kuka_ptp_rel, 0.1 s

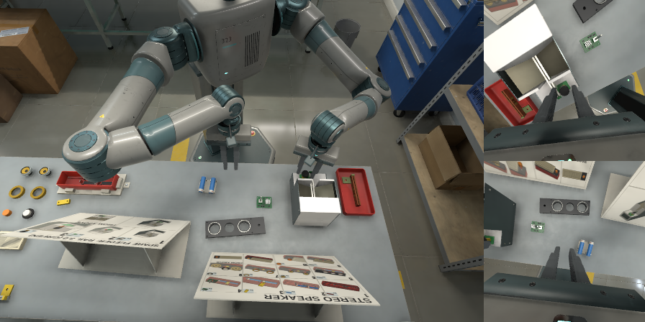R joints 95 47 -90 141 -93 95 -55, 434 -216 176, 14 -9 -99, -52 -85 0, 24. L joints 70 17 -67 103 73 -109 27, 562 19 114, 0 -1 -100, -79 -61 1, 39. Torso joints 669. Base. Camera 823 -392 919, -45 25 -86, 50 87 0

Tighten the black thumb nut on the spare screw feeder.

R: GRIP(23.1)
